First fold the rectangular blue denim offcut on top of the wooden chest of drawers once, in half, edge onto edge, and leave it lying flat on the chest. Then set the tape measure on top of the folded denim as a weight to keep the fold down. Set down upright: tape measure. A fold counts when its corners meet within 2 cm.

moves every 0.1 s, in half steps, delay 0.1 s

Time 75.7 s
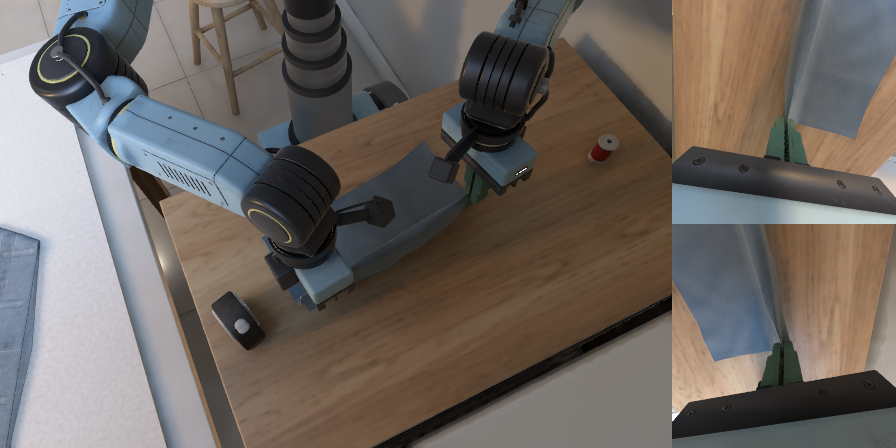C564 R488654295506599490551488415003e425610344 L540654328507599489448513585003e570613399

R490492518484500491500 L490492520487500490500
R490494518485500489500 L490494520486500492500e525496513
R490498518485500489500 L489496517484500491500
R490500518484500491500 L491496516484500491500
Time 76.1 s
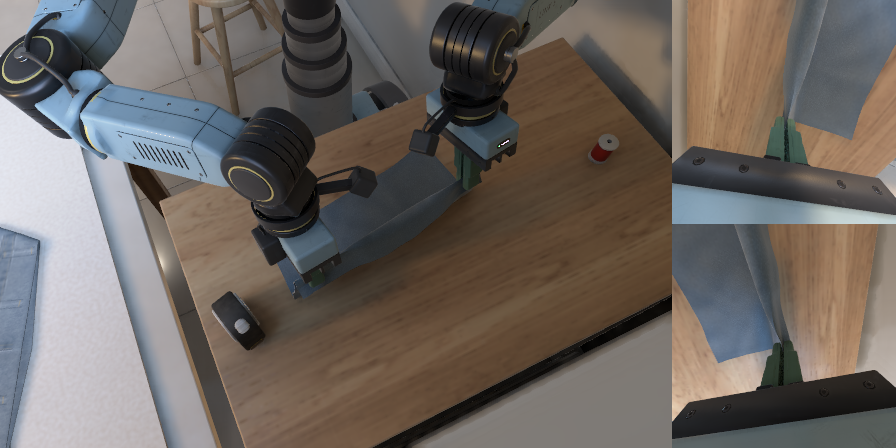C564 R486652299513597478550475417003e414612345 L538652332514597479449525583003e576613402

R491502516484500491500 L489500515484500491500
R492504514485500489500 L491504516485500489500
R492506514487500490500 L489506515485500489500
R490506513486500492500 L491508516484500491500
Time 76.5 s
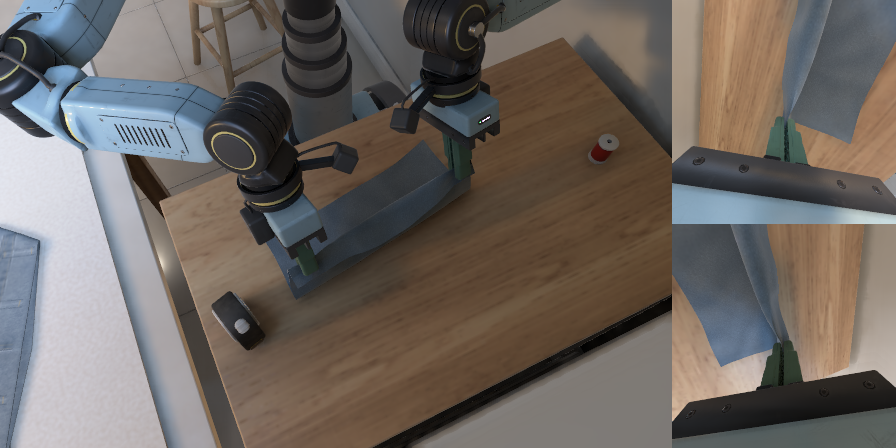C564 R484652302520592467548461421003e404614347 L536652335521592467452539579003e579614404

R492506514486500492500 L492510514486500492500
R492510514486500492500 L492508514486500492500
R493510512486500492500 L492510514488500493500
R493510512488500493500 L493510512488500493500
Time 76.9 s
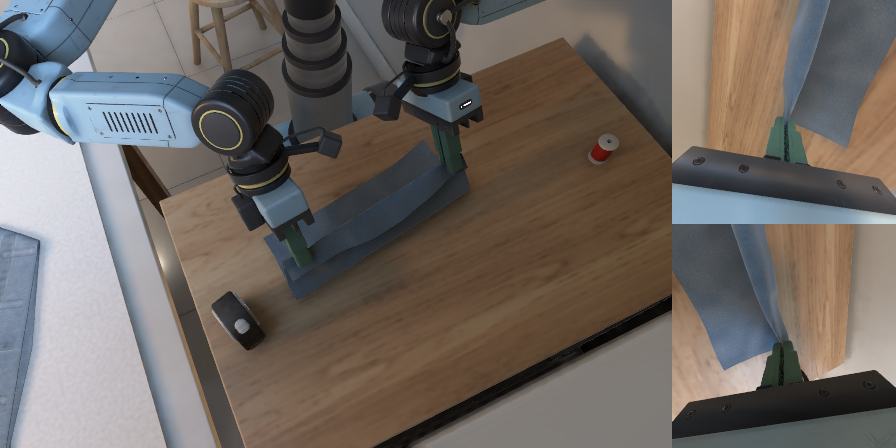C564 R482654305525587457545450426003e397616350 L534654339527586457455550574003e580615405

R493512512490500494500 L494510510490500494500
R494512510492500494500 L494510510492500494500
R494510508493498495500 L494510510492500494500
R495508507493500495500 L496510509493500495500
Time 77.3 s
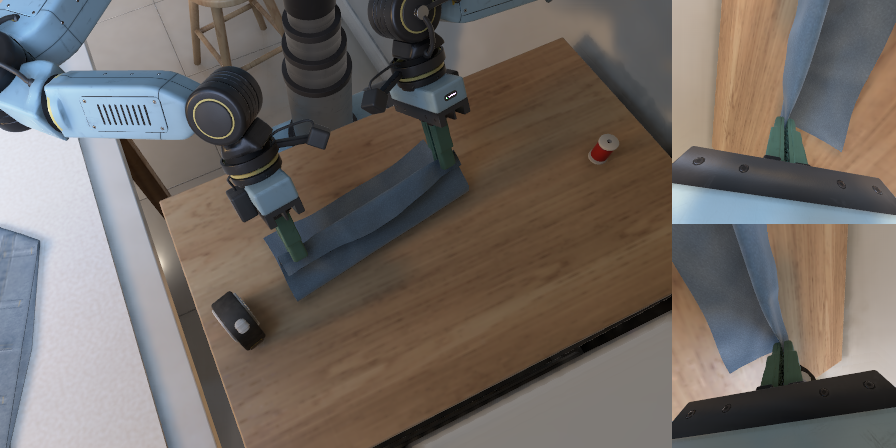C564 R481656308530581450542442430003e392618353 L532656341531581451457558569003e581617405

R497508507493500497500 L495508507493500495500
R498506506
R499502502 L499502502
L500500500
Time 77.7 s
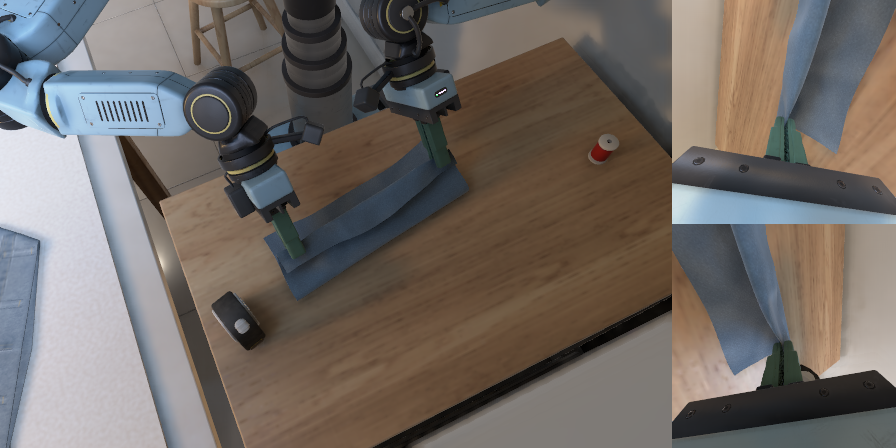C564 R480658310532578447541438433003e389619355 L532658343533578447459563567003e580618405

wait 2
R500502500 L499502502
R497504501498500499500 L498506504498500499500
R497508503496500498500 L498508506496500498500
R495512507495500496500 L497510507494500498500
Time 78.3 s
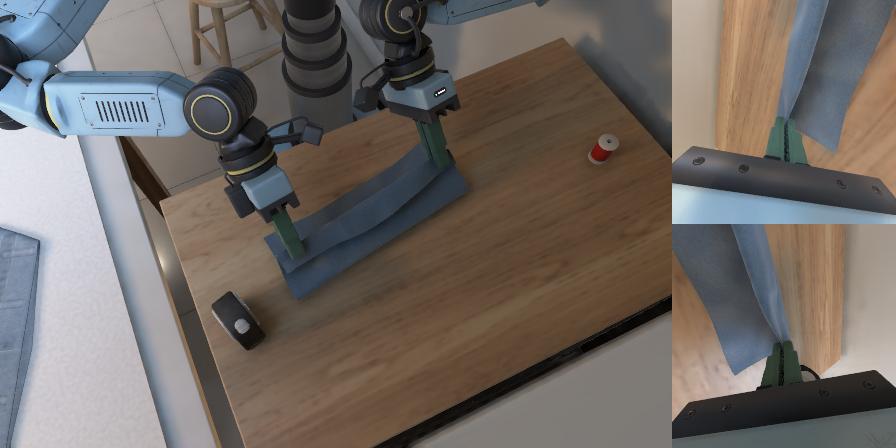C564 R480658309532578446541437433003e389620355 L531659343533578447459563566003e580619405

R497514507495500496500 L496514509495500496500
R495516507494500498500 L494516510495500496500
R494516508494500498500 L493516512494500498500
R494516508493500495500 L494516510493500497500
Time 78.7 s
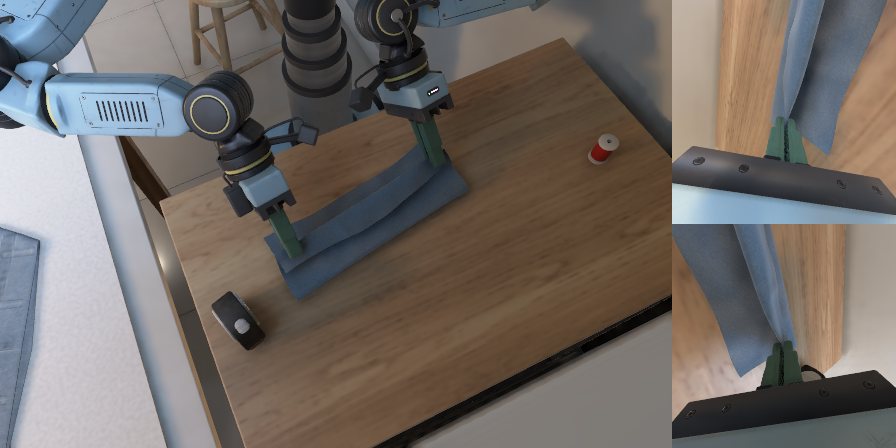C564 R479661311534575443539434436003e387621356 L530661345535575444461566564003e580620405

R497514507495500496500 L494514508495500496500
R497512507494500498500 L492512508497500497500
R498510504496500498500 L495510507496500498500
R499508502498500499509 L498506504496500498515
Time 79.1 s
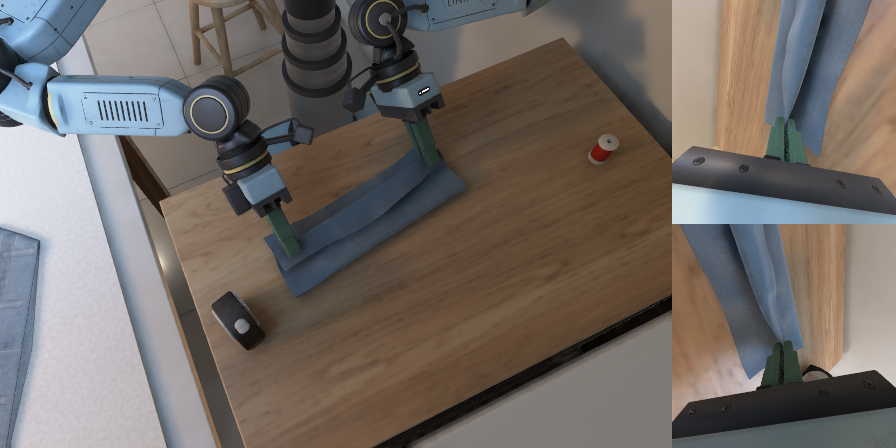C564 R478664313536572440538430439003e385623358 L529664347537572441462569561003e579623405

L500502500498500499509
L500502500
hold
R500498500500500500508 L500500500500500500508
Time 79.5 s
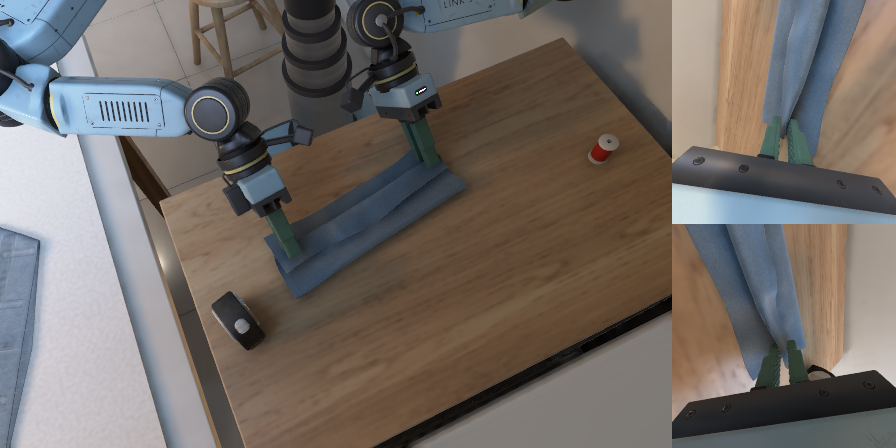C564 R478665313536571439537430439012e384624359 L529665347537571440463571560012e579623405

R501496498 L501498498
R502494496500500500508 L502494494500500500509
R502494494 L505492493
R505494493500500500508 L504494495500500500508
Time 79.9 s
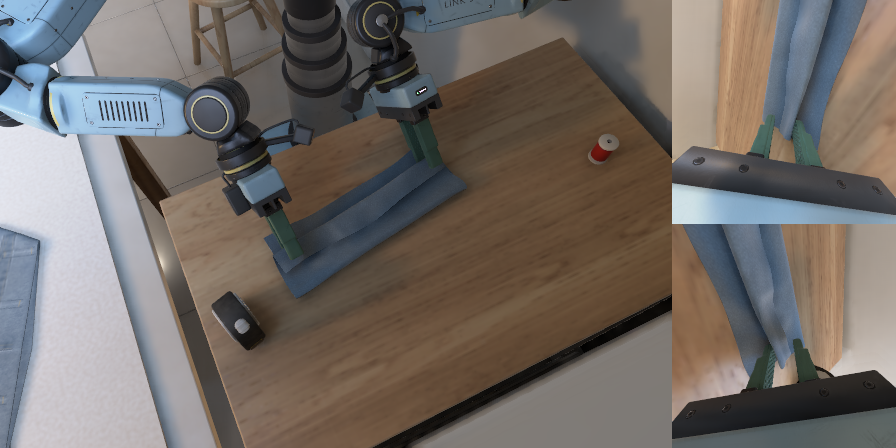C564 R478664312536571440537430439028e385624358 L529665347537571440463571560028e579623405

R505494493 L504494495
R505494493500500500508 L502494494500500500508
R502494494 L502494494
R502494494500500500508 L502494494500500500508
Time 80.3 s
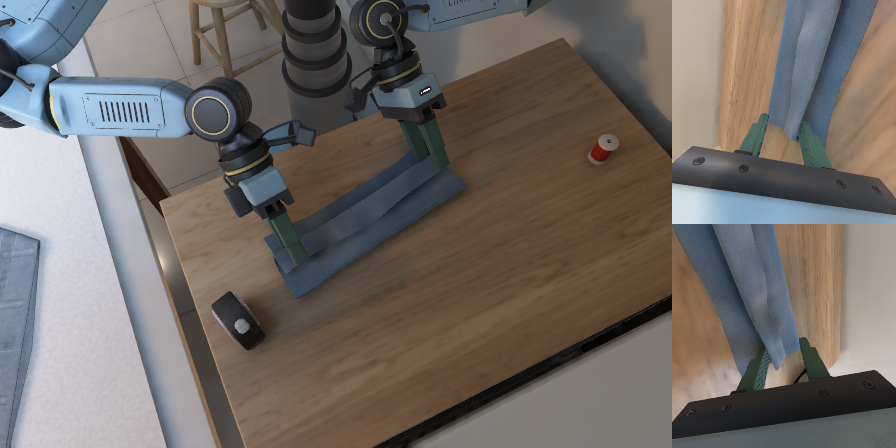C564 R479663311536571440537430439044e386623358 L530664346537571440463571560044e579622405

R502494494 L505492493
R504494495 L504494495
L502496496
R501498498
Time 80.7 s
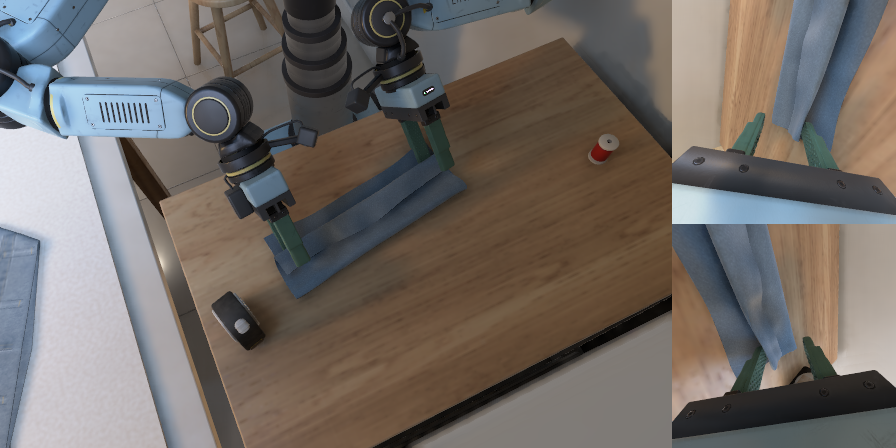C564 R480662310536571440537430439052e386623357 L531662345537571440463571560052e580621405

hold
hold
hold
R499498502 L498498504
R498494506 L495496507
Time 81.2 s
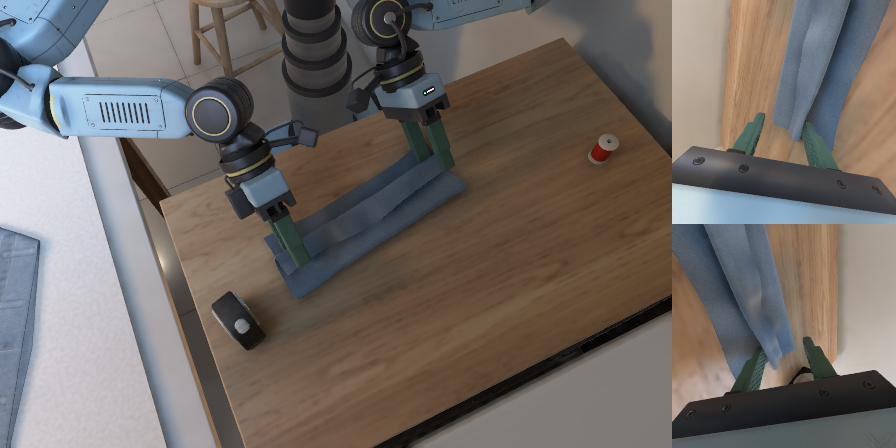C564 R480662310536571440537430439052e386623357 L531662344537571440463571560052e580621405

R494490508 L494490508
R494488510 L495486511
R493484512504500502500 L495484511504500502500
R493482512507500503487 L494484510507500503487
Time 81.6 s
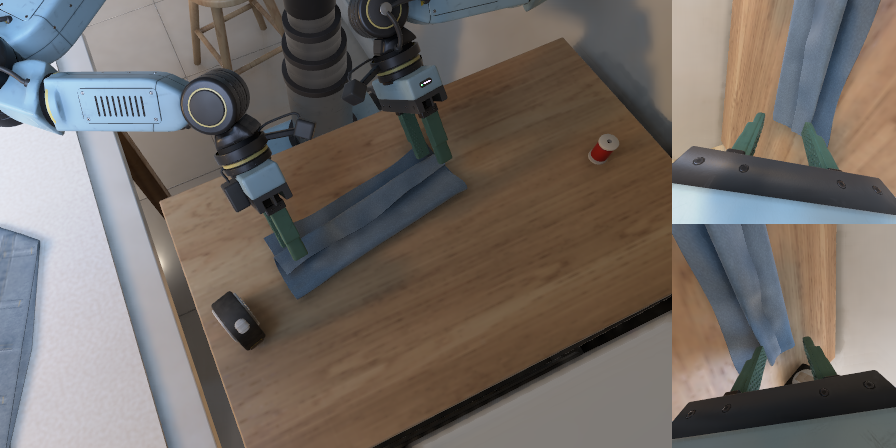C564 R478659312536571440537430439052e385622358 L529660347537571440463570561052e579620405

R495482511510500506500 L492484508510500506500
R499484508512500507484 L493484506512500507476
R500486504516500509500 L497484501516500509500
R502488501519500512487 L499488497519500512487
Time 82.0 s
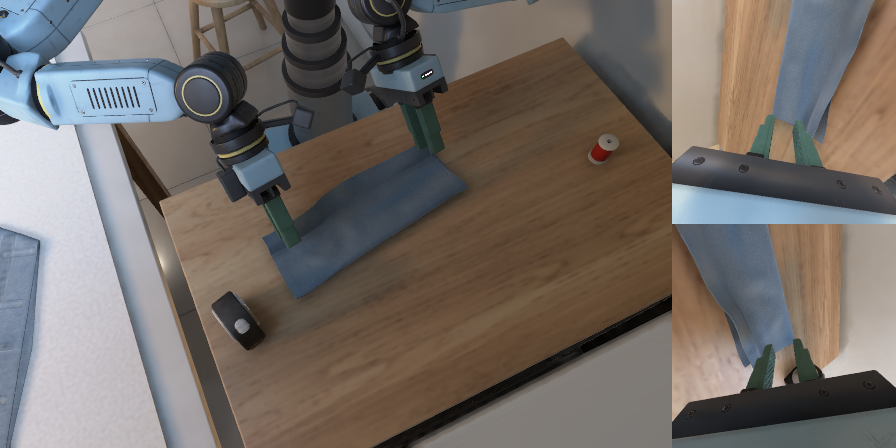C564 R478656314532578446540437434027e386619357 L528656348533577446460563566026e579619404

R506492496522500514500e533480477 L502494490522500514500e502488501
R510496491524500514486 L504498484524500514486
R514502488526500515500 L504500480524500514500
R517506485526500515500 L507506479524500514500
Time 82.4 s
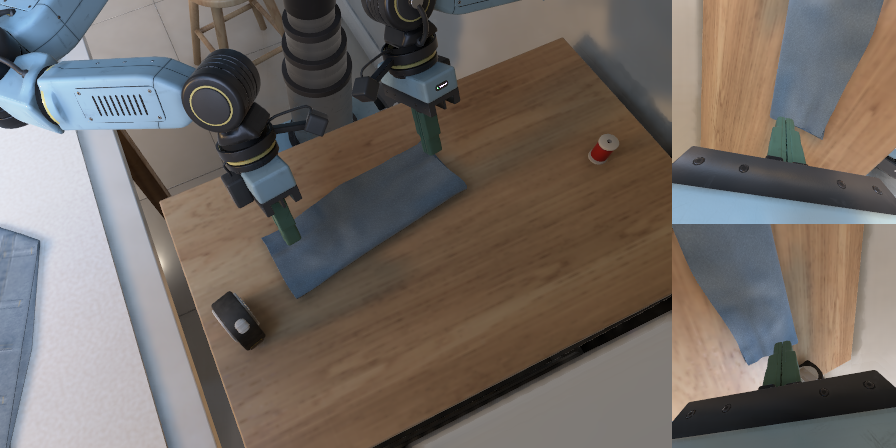C564 R479654313524589460546454424000e393616352 L528655346525589461454547576000e579617404

R518510484524500514500 L509510478525500517500
R518512484524500514500 L509514478525500517500
R518516484524500514500 L508516480524500514500
R515518485524500514500 L508518482522500514500
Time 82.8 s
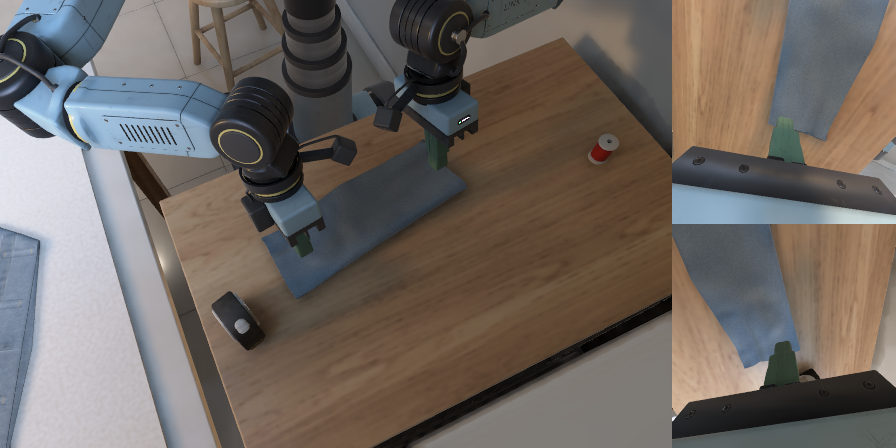C564 R483656309513597478550475417000e405614347 L530657341513597479449525583000e577617403

R511518489521500513500 L507516483521500513500
R509516493519500512500 L504516486520500510500
R507516494515502511500 L501516492516500509500
R504516495512502507500 L500514496512500507500
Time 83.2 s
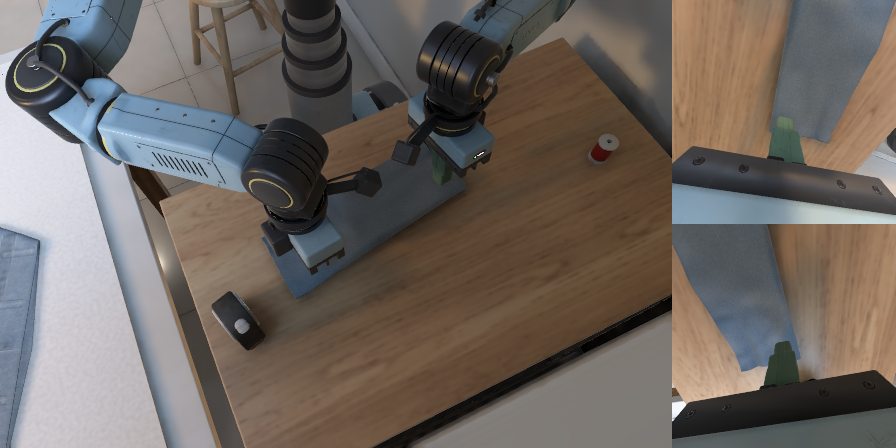C564 R485660307503600494552493415000e417614345 L531661338504600495448507585000e573618401

R501512498508500506500 L501510498508500506500
R500506500505500504500 L498506499505500504500
hold
R500500500502500501500
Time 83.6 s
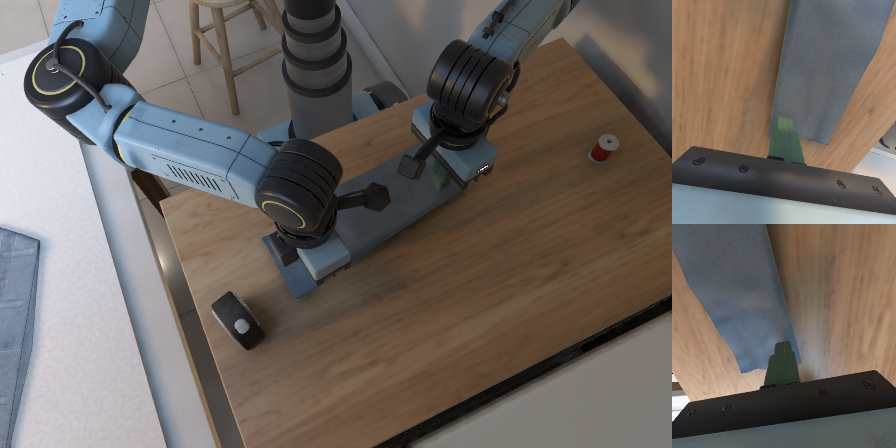C564 R486662307499600500552500414000e422615344 L531663337500600500448500585000e570619400

hold
hold
R500496500500502500514 L502498501500500500514
R500492500500504500515 L500498500500500500516
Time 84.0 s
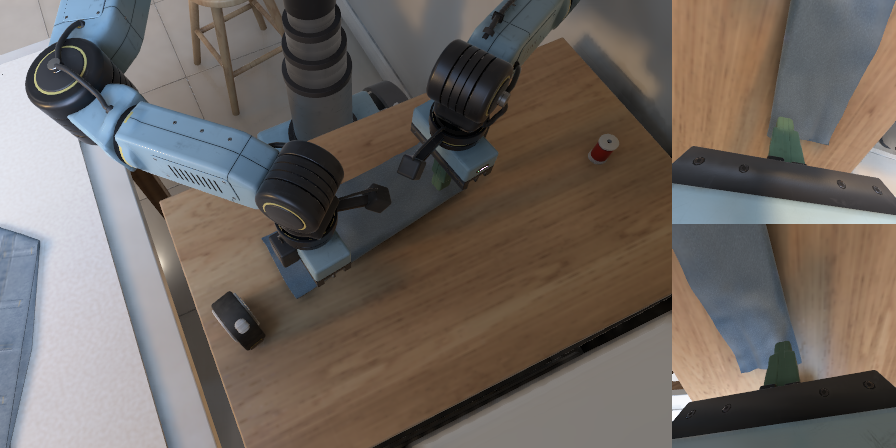C564 R486662307499600501551501414000e422615344 L531663337500600500448500585000e570619400

R498486499498508499500 L500496500
R498480499498512499507 L500494500500500500508
R498474499500516500500 L503492499
R498472499500520500508 L503492499500500500508
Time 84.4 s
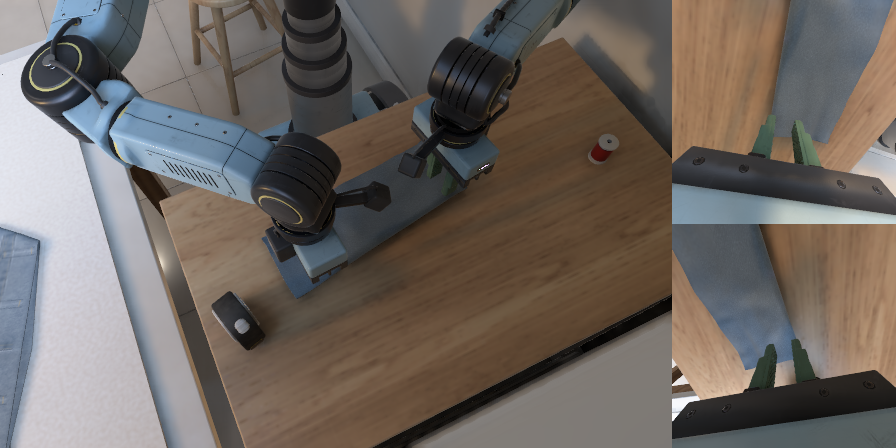C564 R485659306499600500545500411022e422613344 L531662337500600500448500585024e570619400

R493472495500524500500 L504490500
R488470493500526500507 L504488502500500500508
R487470490500528500500 L506486502
R483472489500530500508 L507486503500500500508
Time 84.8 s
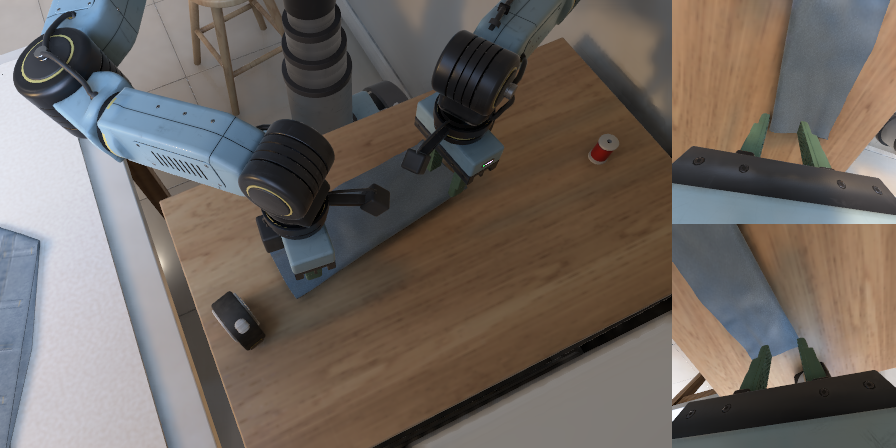C564 R484652305500600500528500404037e421611344 L532659337500600500448500585040e571618400

R478476484500532500500 L509488504
R475478481500534500507 L513488505500500500508
R472482480500536500500 L517486505
R468484478500536500508 L520486504500500500508
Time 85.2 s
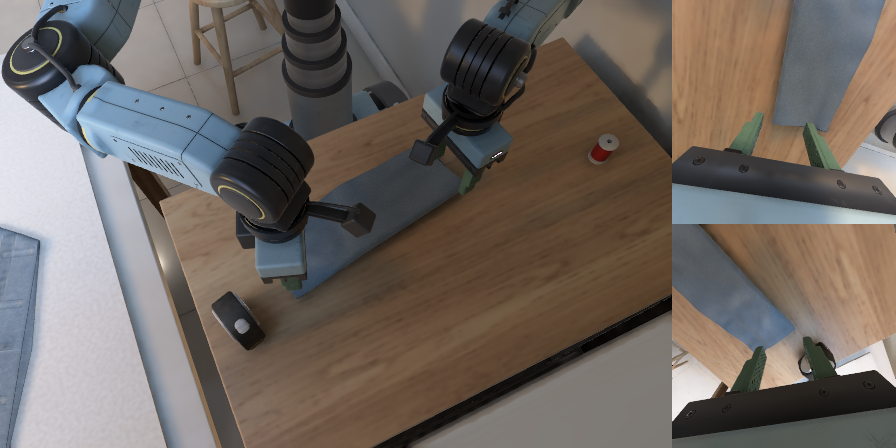C564 R479647302500600500503500400052e420608344 L535656338500600500448500585056e573617401

R467488475500536500500 L522488505
R467492475500536500507 L526488506500500500508
R468494478499536502500 L529488508e524480510
R465496479499536502508 L531488509502500501508e527470513
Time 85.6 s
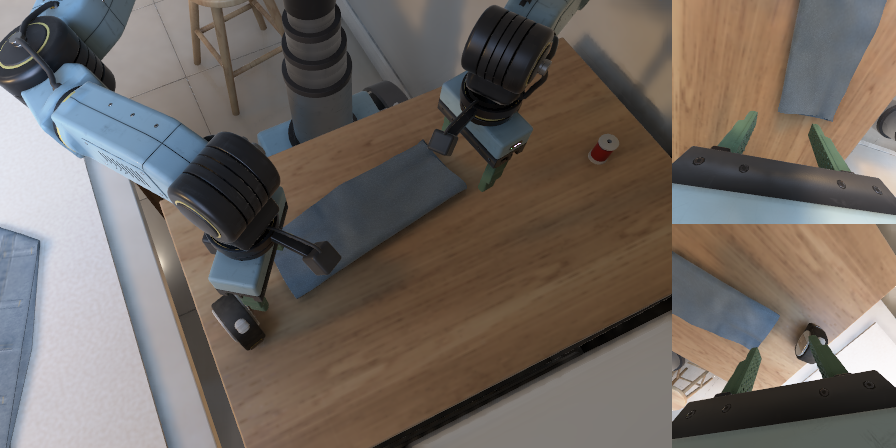C564 R472645296500600500476500403067e417607344 L540654340500600500448500585072e576616402

R465500479500536500500 L534490508
R470504479500534500500 L532492507
R475508483500534500500 L531494509
R476506486500532500500 L536494508
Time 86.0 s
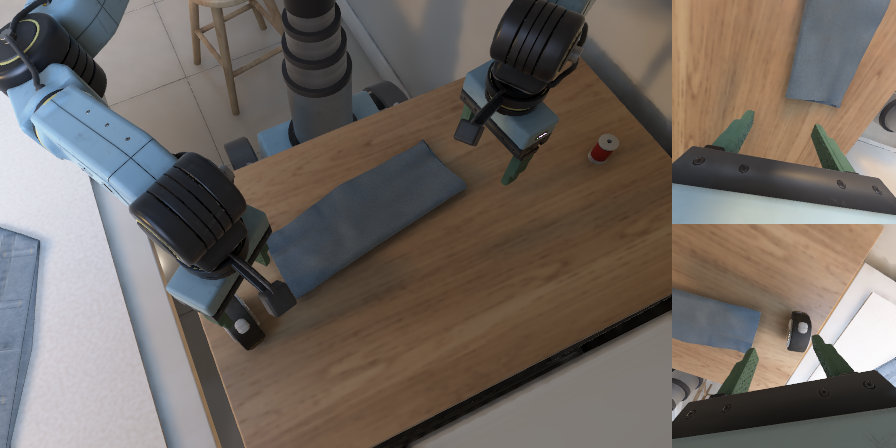C564 R465645292499600501451500413075e415606345 L547652341500600501448499585080e581612405

R479506487500528500500 L534492508
R485508489499526502500 L531494509
R492510494497524501500 L528494510
R493512495498522499500 L528496510
